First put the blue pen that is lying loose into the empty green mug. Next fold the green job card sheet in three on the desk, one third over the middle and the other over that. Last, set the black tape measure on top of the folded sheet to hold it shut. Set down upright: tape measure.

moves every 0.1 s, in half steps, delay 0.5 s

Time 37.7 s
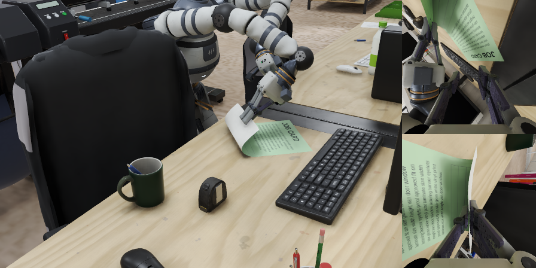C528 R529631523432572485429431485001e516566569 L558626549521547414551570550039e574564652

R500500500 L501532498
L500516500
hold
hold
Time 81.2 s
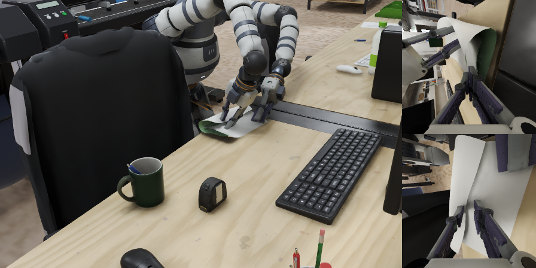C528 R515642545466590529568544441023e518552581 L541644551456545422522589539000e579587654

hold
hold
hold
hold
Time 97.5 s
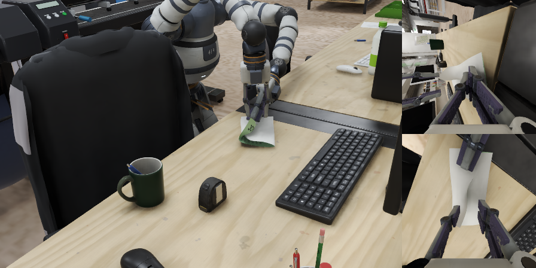C528 R536626528504600499600496494038e503534578 L537644553456544422522590539000e580587656

R493510492503504518537
R486516481505510538500
R484522474507512552500
R482524474505512553500
R476538484506508546500
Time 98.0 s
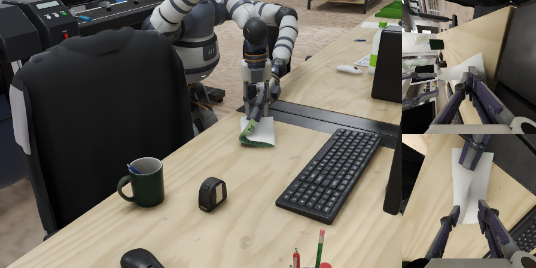C528 R536625528503600499600497494038e503535578 L537644553456544422522590539000e580587656

R475552495505504536500
R487558500502500522500
R502552499501500510500
R508540498
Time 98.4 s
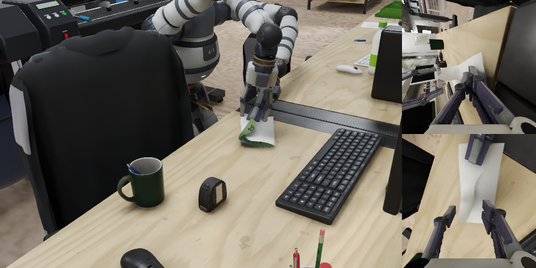C528 R533628524476597504596524488076e512548575 L537644553456544422522590539000e580587656

R508530498
R504518499
hold
hold
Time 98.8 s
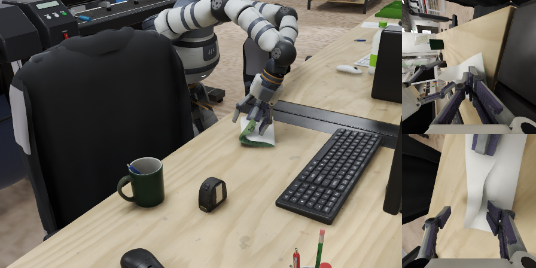C528 R530636524460592506591540487075e516559572 L537644553456544422522590539000e580587656

hold
hold
R519494507500500500481
R538488514499500496500
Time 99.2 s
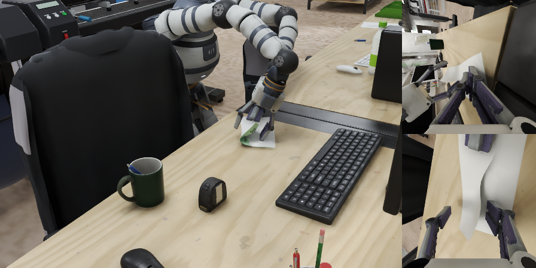C528 R531640523460591506590541487075e516564570 L537644553456544422522590539000e580588656

R549494519498500488500
R543510518498500480500
R524522511498500471500
R508526506497500468500
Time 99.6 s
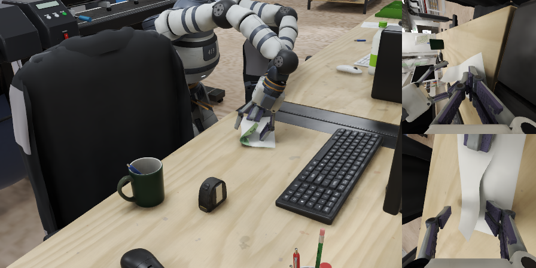C528 R532641524460592506591540487074e517564571 L537644553456544422521590539000e580588656

R499522502494500460500 L500502500
R494522502494500460500e470436505 L500498500
R494518502495500470500 L500496500
hold
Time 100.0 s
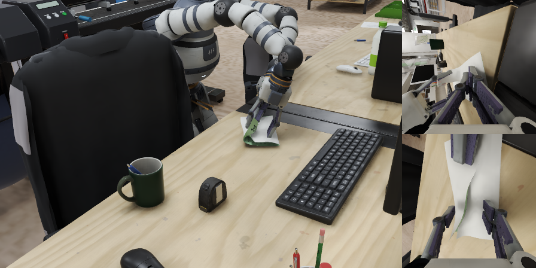C528 R539641527468595505594532487056e518563572 L537644553456544422521590539000e580588656

hold
hold
R506508500501500504469 L506500498
R513506500502500506500 L511500497
